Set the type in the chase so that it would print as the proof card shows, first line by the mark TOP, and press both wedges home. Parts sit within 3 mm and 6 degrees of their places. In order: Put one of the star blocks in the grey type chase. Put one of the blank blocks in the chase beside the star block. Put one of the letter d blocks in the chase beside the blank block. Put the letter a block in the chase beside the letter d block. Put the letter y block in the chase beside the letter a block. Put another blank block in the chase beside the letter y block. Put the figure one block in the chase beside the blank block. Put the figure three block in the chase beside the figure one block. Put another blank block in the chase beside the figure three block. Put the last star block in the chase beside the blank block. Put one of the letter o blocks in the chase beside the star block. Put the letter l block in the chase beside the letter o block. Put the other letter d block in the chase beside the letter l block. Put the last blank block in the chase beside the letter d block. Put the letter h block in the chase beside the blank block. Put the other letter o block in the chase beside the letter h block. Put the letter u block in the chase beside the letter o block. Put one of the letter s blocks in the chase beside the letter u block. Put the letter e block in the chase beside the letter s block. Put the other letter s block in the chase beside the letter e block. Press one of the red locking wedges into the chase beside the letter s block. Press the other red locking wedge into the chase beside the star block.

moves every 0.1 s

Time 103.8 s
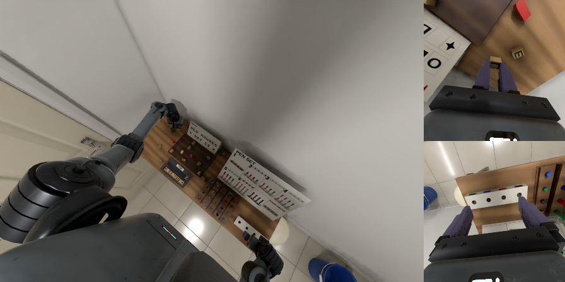C568 R551710198499600500422500562094e489629137 L444728365498600500401498513021e416637294 E537569

L508490442499479503500
L509494438499477503500
L509496437499476504500
L508498436499476504500
L509501436498476503500
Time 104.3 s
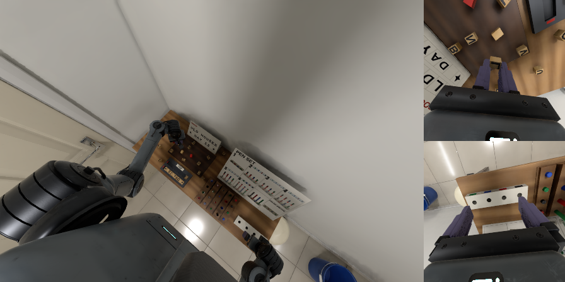C568 R552710198499600500422500562094e489629137 L448724332492600498405492471021e417648261 E537569

L509503437498476503500
L510504437498476504500
L510506437497476503500
L509510438497477502500
L508514444498480502500
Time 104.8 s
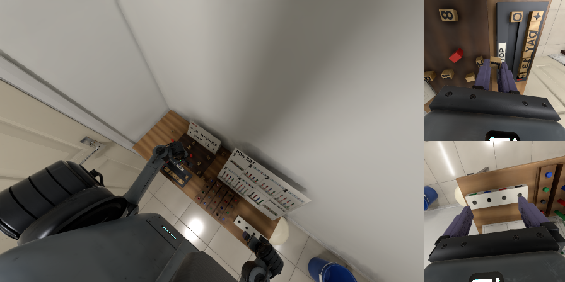C568 R552710198499600500422500562094e489629137 L452727298489599489427485433021e415646234 E537569

L506515453498484502500
L503515471499490501500
L501514487500495500500e489498505
L500508497e495500506
L500502500e500500502
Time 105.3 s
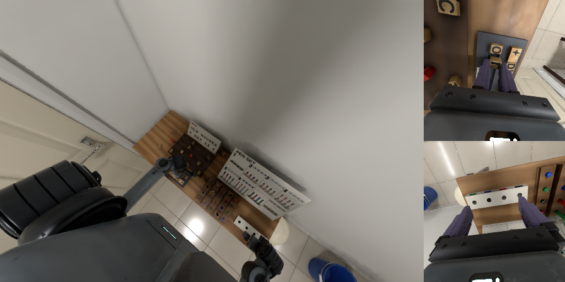C568 R551709198499600500422500562094e489629137 L453734285489598486440483422021e407643231 E537569

L501500499
hold
L500500500
L503502499
L505505498
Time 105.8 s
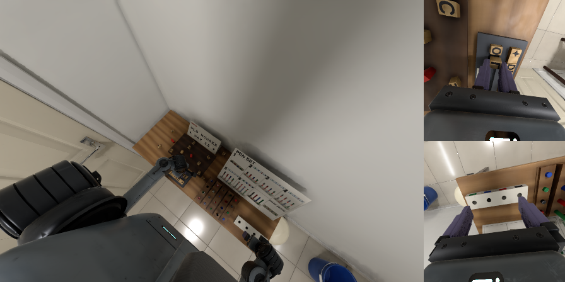C568 R552710198499600500422500562094e489629137 L454734284490598486440483422021e406643231 E537569

L504505500
L503504502
L501504501503500497500
L500504500508500494500
L500503500510500493500
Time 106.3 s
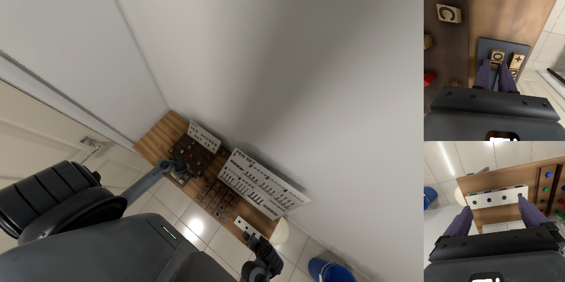C568 R552710198499600500422500562094e489629137 L455737284493599492439489421021e400642234 E537569

L501502499508500493515
L502502499505500495508
L501502499
hold
hold
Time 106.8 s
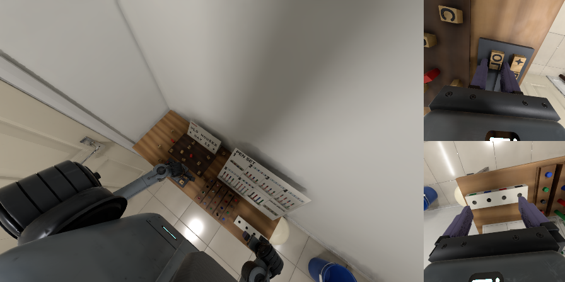C568 R552710198499600500422500562094e489629137 L456738284500600500439500421029e392638236 E537569

hold
hold
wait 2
L499491500500501500500
L496482503500504500500
L481478512500514500500e491494497
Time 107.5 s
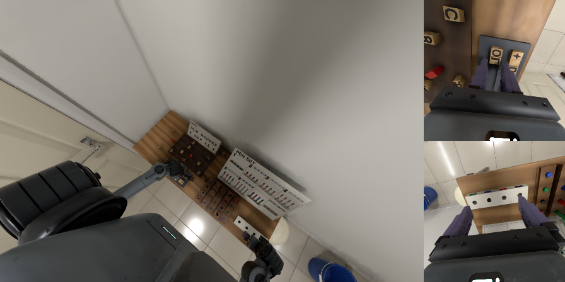C568 R552710198499600500422500562094e489629137 L454733284501600500435500424029e392637234 E537569

L466480521500525500505e486492505
L455485528500532500500e480491516
L452492530500535500500e474488528
L449498531500536501500e469482536
L448503531499535501500e469477539
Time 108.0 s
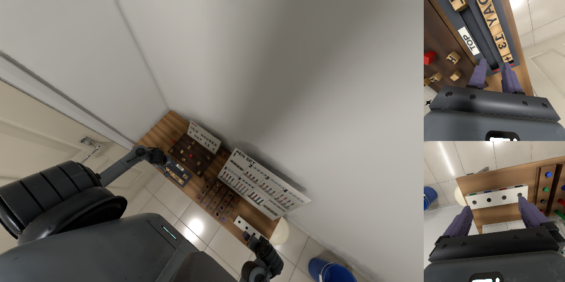C568 R552709198499600500422500562094e489629137 L429727300500600500403500478034e379630245 E537569

L454506529499532500500
L463508524500527500500
L475508516500519500500
L485506510500511500500
L493503505500505500500
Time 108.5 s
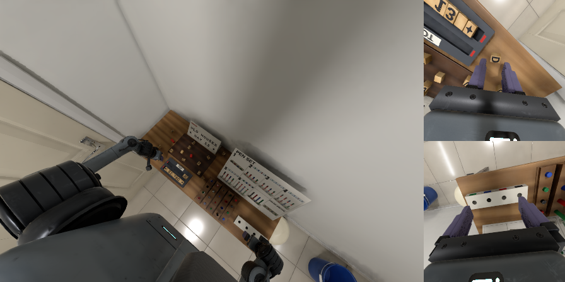C568 R552710198499600500422500562094e489629137 L414731310500600499401500515034e371622259 E537569

hold
hold
hold
hold
L501505500
L501510500
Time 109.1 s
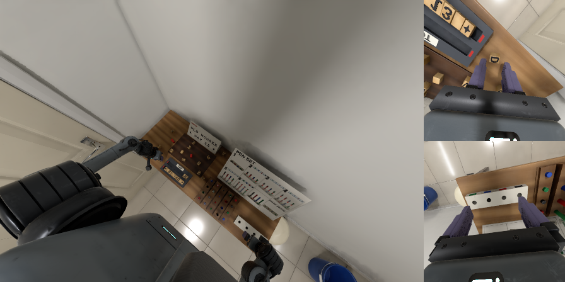C568 R552710198499600500422500562094e489629137 L414733310500600499401500516034e371622260 E537569

L501514500500499500500
L500515501500498500500
L500513501
L500509500
hold
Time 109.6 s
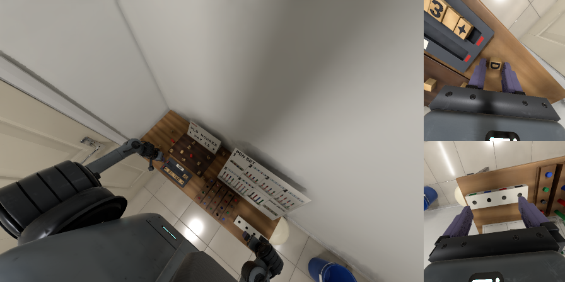C568 R552710198499600500422500562094e489629137 L414739310500600499401500514034e374626260 E537569

hold
L500500500501500500479
hold
hold
hold
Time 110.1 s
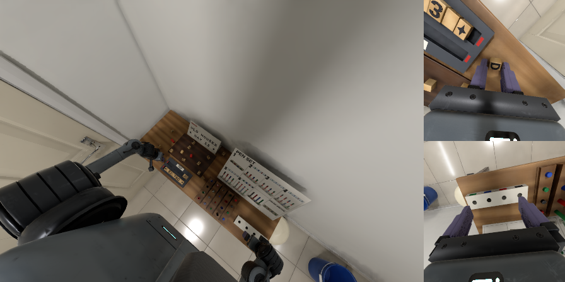C568 R552710198499600500422500562094e489629137 L414739310500600500401500514023e374626260 E537569

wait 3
L500500500500500500491
hold
hold
L500490500
L502480499500498500500
L512473493499490502500
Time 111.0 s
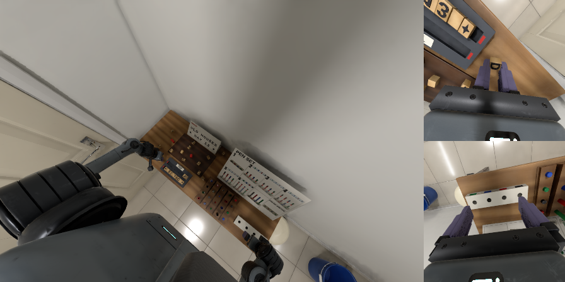C568 R552710198499600500422500562094e489629137 L414735310500600500401500512021e372624259 E537569

L526471486499480503500
L541479478499470505500
L550490473499463506500
L554500471498459507500
L552506471496459506500
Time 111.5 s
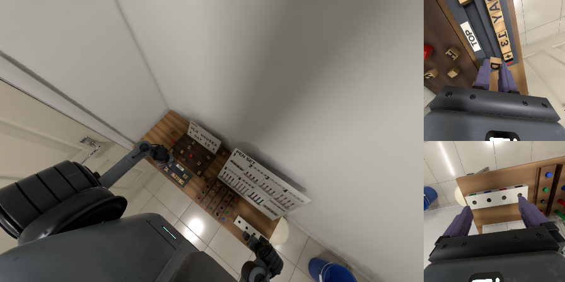C568 R552710198499600500422500562094e490629137 L435726298491600496411490456021e389637245 E537569

L546512473496464505500
L537516476497471504500
L520516485498482503500e510504500
L507513493499492501500e496500508
L500508498e494499506
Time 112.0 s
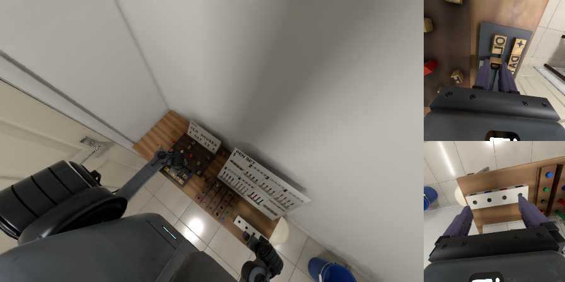C568 R552710198499600500422500562094e489629137 L451734288489598486440482422021e404644240 E537569

hold
hold
hold
L502503498
L504506496
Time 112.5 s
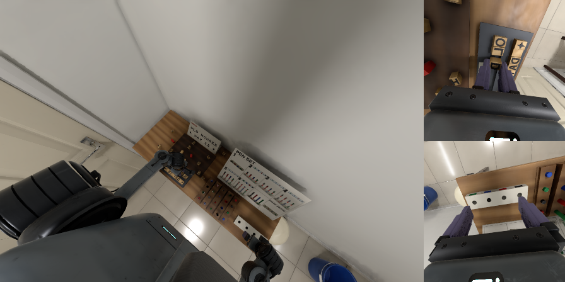C568 R552710198499600500422500562094e489629137 L451735287489598486440482422021e403644240 E537569

L504505498
L502503501501500499500
L501503502504500497500
L501503501508500494500
L501503500509500493500
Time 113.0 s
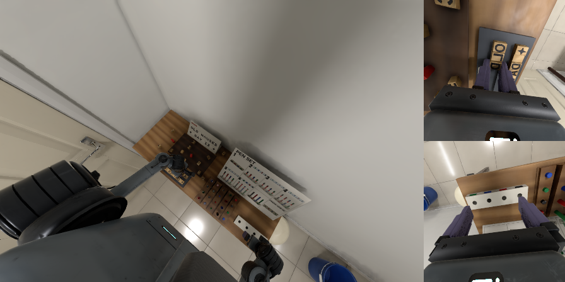C568 R551710198499600500422500562094e489629137 L452737286493599491439489421021e396641244 E537569

L502503500508500493514
L502502499505500495508
L502501500
hold
hold
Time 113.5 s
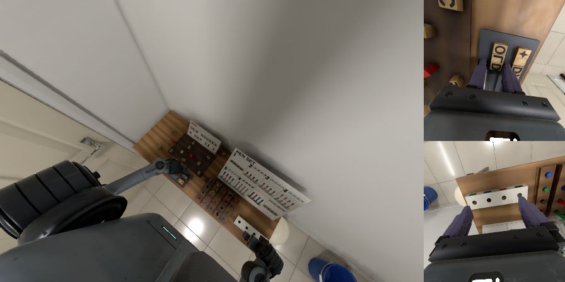C568 R552710198499600500422500562094e489629137 L453738286501600499439500421032e388637246 E537569

hold
hold
hold
hold
L499491501
L499481506500499500500
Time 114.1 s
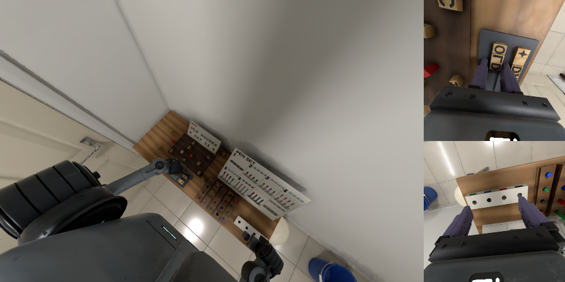C568 R552710198499600500422500562094e489629137 L453737286500600499439500421029e387637245 E537569

L497477523500497500500e509505494
L495479542500495500505
L494486555500493500500
L493496557500492500500
L493503554500493501500
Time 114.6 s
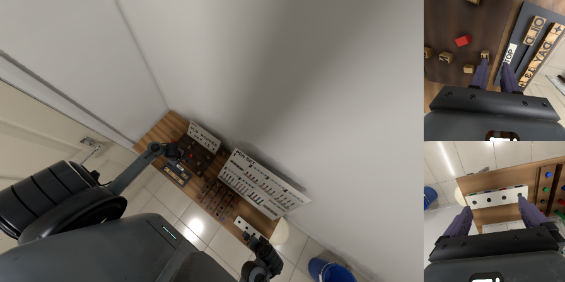C568 R552710198499600500422500562094e489629137 L450728309501600500447500415030e399643248 E537569

L494506549500494501500e517507535
L497507535500496500500
L498507520500497500500
L499505508
hold
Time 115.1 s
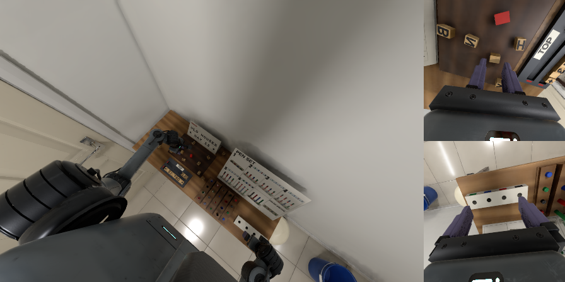C568 R552710198499600500422500562094e489629137 L449732325501600499453499412034e405645260 E537569

hold
hold
L500506499
L500512499
L501514500
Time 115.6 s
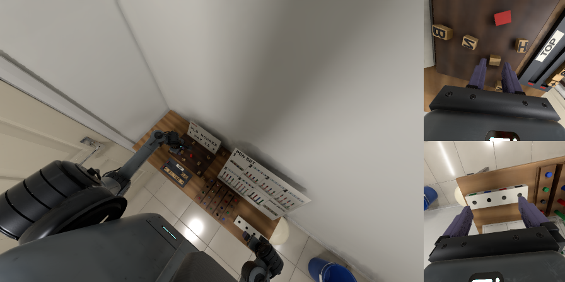C568 R552710198499600500422500562094e489629137 L449735325500600499453499412034e404645261 E537569

L501512500
L500506501
hold
hold
L500500499500500500479
hold
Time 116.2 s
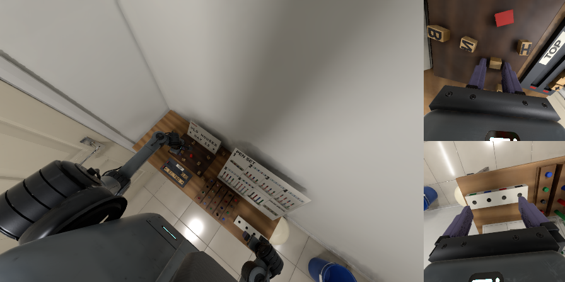C568 R552710198499600500422500562094e489629137 L449737325500600499453500412034e404644262 E537569

hold
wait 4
L500500500500500500491
hold
hold
L500490500
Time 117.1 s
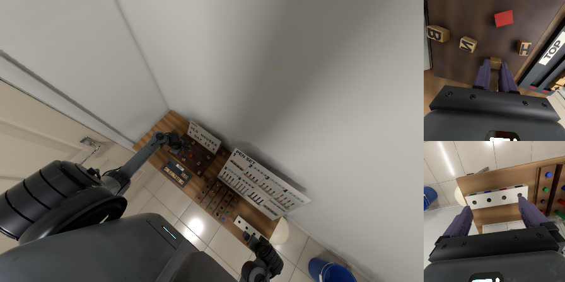C568 R552710198499600500422500562094e489629137 L449737325500600499453500412021e404644262 E537569

L500480497500501500500
L500475481498503501500e504503483
L500476462495505503500e515507469
L499486448493507505500e527508453
L499497441492508505500e525504449
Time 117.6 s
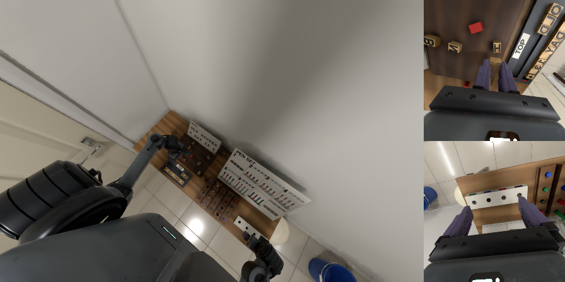C568 R552709198499600500422500562094e490629137 L448726311497600494447493415021e410647247 E537569

L499508444492508505500e504497463
L499515455494507505500e485493483
L499517473497504503500
L499515487
L499509496
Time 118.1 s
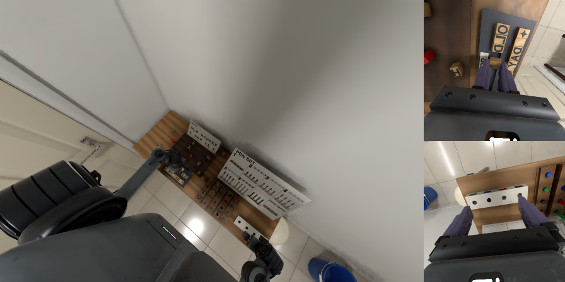C568 R552710198499600500422500562094e489629137 L448733290489598486440482422021e404644239 E537569

hold
hold
hold
L503503497
L505506495
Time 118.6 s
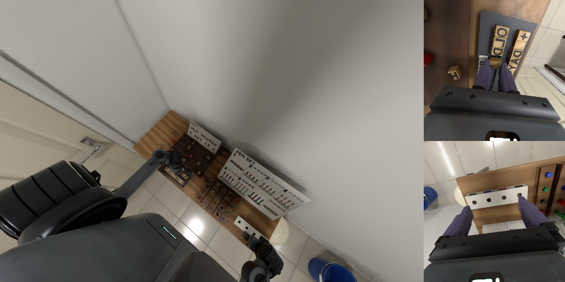C568 R552710198499600500422500562094e489629137 L448735289489598486440483422021e403644240 E537569

L505506497
L503504500500500499500
L500504501503500497500
L500504500507500494500
L500503500509500493500
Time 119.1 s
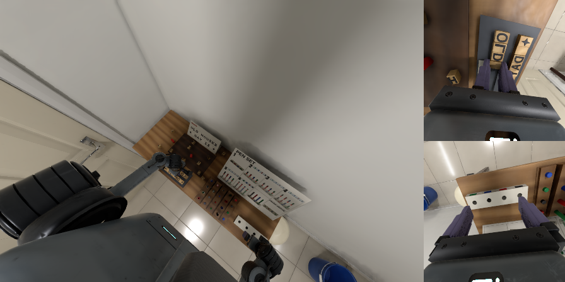C568 R551710198499600500422500562094e489629137 L449737289495600493439491421021e396641242 E537569

L501502499509500493515
L502502498506500496508
L501502499502500498500
hold
hold
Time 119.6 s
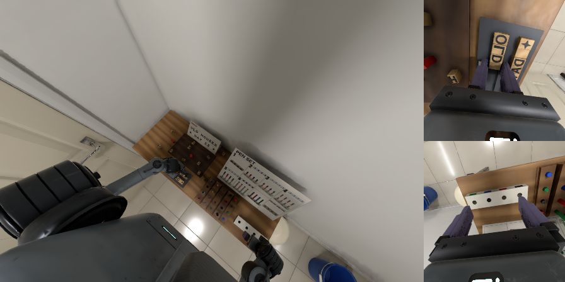C568 R552710198499600500422500562094e489629137 L449738288501600499439500421029e387636244 E537569

hold
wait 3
L500490501500502500500e497498501
L501480503500507500500
L504478514500523500500
L507483525500540500505
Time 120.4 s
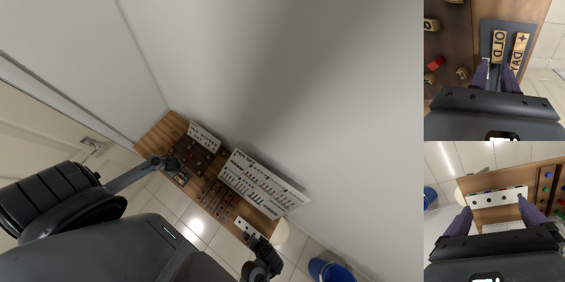C568 R551710197499600500422500562094e489629137 L450732290501600499427500432029e386636246 E537569

L508489534500549501500e502501550
L507496534500551501500e503498556
L506502532499548500500e505496552
L506505528499543500500
L504505521500532500500
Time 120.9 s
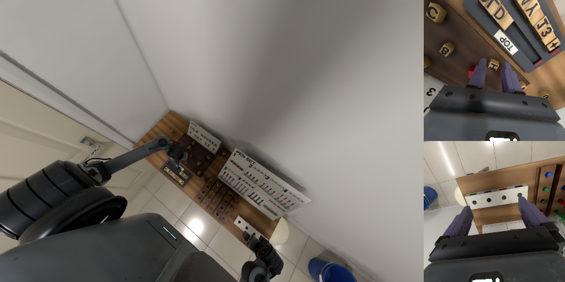C568 R552710198499600500422500562094e489629137 L454730307500600500401500515034e389635272 E537569

L502505513500520500500
L501504505500509500500
L500501502500502500500
hold
hold
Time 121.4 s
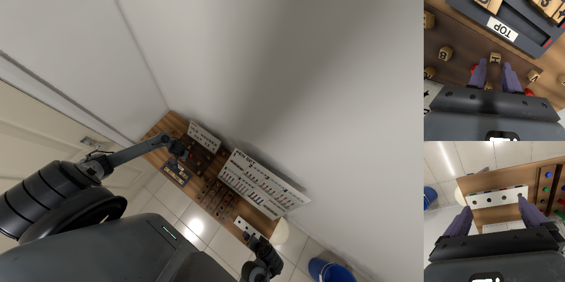C568 R552710198499600500422500562094e489629137 L455731310499600500406500533034e390634277 E537569

L500507499
L500513499
L499514499
L499512500
L499507500
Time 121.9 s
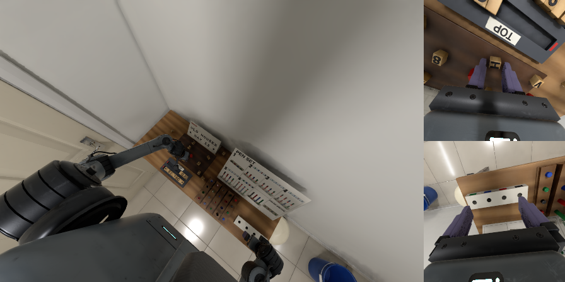C568 R552710198499600500422500562094e489629137 L454737310499600500406500533034e391635277 E537569

L500502500
hold
L499500500500500500479
hold
L500500500
hold
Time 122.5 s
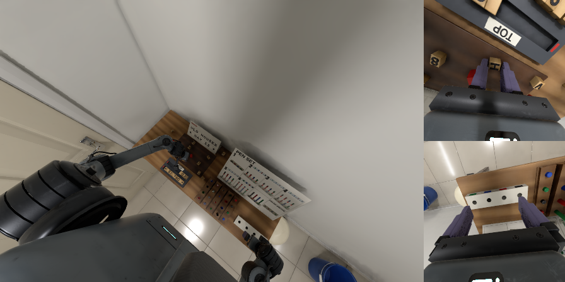C568 R552710198499600500422500562094e489629137 L454737310500600500406500533022e391635277 E537569

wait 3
L500500500500500500491
hold
hold
L500489500500499500500
L498478498500495501500
L494475489500478503500
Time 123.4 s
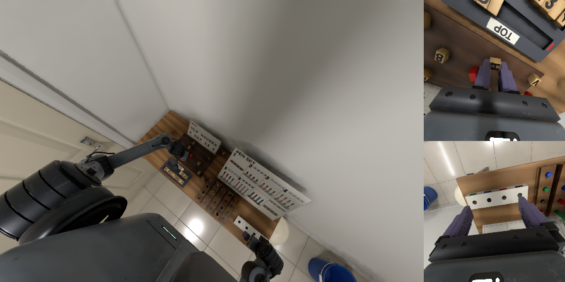C568 R552710198499600500422500562094e489629137 L454733310499600500405499530021e390634276 E537569

L491480479500459506500
L488489473499448508500
L486497472498446508500
L486505472497447507500
L488512473496452506500e532514447
